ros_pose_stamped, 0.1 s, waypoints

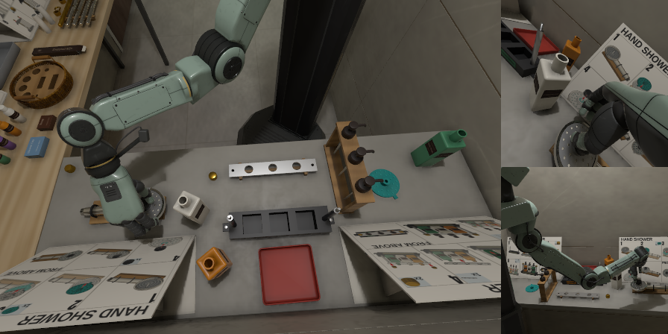R 737 -40 877, 1 0 -100, 64 77 0, 40, tips 24 27 149, 31 87 150, 8 87 150, -13 49 79. Base. Camera 677 272 1468, -31 -24 -92, -57 82 -3
pose: {position: {x: 0.7371, y: -0.0403, z: 0.8773}, orientation: {x: 0.340, y: 0.941, z: -0.001, w: 0.003}}
gripper: {position: 0.0402}
thumb: {thumb_x: 0.0243, thumb_y: 0.0273, thumb_z: 0.1485}
index: {index_x: 0.0307, index_y: 0.0867, index_z: 0.1500}
middle: {middle_x: 0.0078, middle_y: 0.0865, middle_z: 0.1498}
ring: {ring_x: -0.0134, ring_y: 0.0486, ring_z: 0.0795}
base: {forward: 0.0000, left: 0.0000, turn_left: 0.000}

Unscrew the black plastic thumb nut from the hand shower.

pose: {position: {x: 0.7369, y: -0.0720, z: 0.8756}, orientation: {x: 0.345, y: 0.938, z: -0.002, w: 0.000}}
gripper: {position: 0.0470}
thumb: {thumb_x: 0.0201, thumb_y: 0.0197, thumb_z: 0.1488}
index: {index_x: 0.0316, index_y: 0.0870, index_z: 0.1502}
ring: {ring_x: -0.0133, ring_y: 0.0487, ring_z: 0.0789}
base: {forward: 0.0002, left: 0.0000, turn_left: 0.000}
